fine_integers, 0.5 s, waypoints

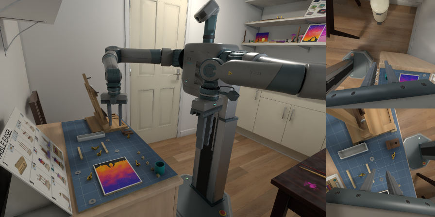R 558 -112 932, -1 -1 -100, -89 45 1, 40. L 394 379 1015, 0 0 -100, 97 26 0, 30. Base. Camera 827 788 1324, -51 -80 -31, -85 52 5
55793,-11208,93210,16349,-26634,16,3952,39412,37911,101529,19076,24901,-36,2970,0,0,0

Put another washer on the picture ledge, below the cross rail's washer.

57906,-2730,87736,15723,-27207,-11,3952,39419,37942,101546,19070,24894,-38,2970,14,-5,-2
